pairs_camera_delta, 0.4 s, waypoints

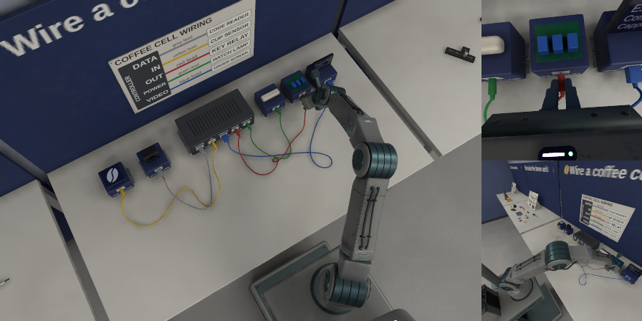R 252 -241 1586, -25 -13 96, 87 -46 17, 10. Base. Camera 1441, -1 -36 -93

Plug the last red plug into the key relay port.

position x=-7 y=-11 z=+5 rotation rx=+1.0 ry=-0.4 rz=+0.3 grip=-10 | base forward=+0 left=+0 turn_left=+0.0
